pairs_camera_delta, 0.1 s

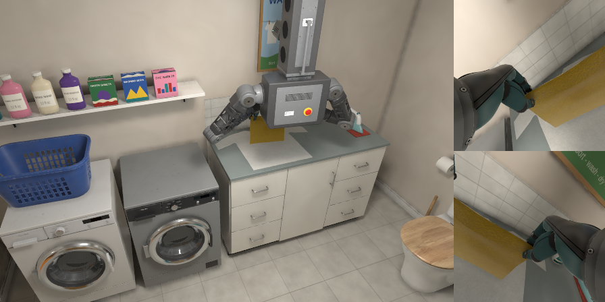R 403 -253 2192, -1 71 70, -18 -69 70, 2, tips 16 36 125, 22 52 126, 4 53 126, -12 47 122. L 190 -228 2162, -2 72 70, 18 69 -70, 4, tips 15 -39 123, 21 -58 125, 4 -57 124, -13 -56 122. Base. Camera 2166, -1 -83 -56

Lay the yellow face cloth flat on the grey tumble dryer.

R: position x=+0 y=-1 z=+0 grip=-2 thumb thumb_x=+0 thumb_y=+19 thumb_z=-7 index index_x=-2 index_y=-10 index_z=-4 middle middle_x=+0 middle_y=-6 middle_z=-3 ring ring_x=+0 ring_y=+1 ring_z=+0 | L: position x=+0 y=-1 z=+0 rotation rx=+0.0 ry=+0.0 rz=+0.0 grip=-4 thumb thumb_x=+1 thumb_y=-9 thumb_z=-3 index index_x=+0 index_y=+8 index_z=-3 middle middle_x=+0 middle_y=+3 middle_z=-1 ring ring_x=+0 ring_y=+2 ring_z=-1 | base forward=-10 left=+65 turn_left=+0.7
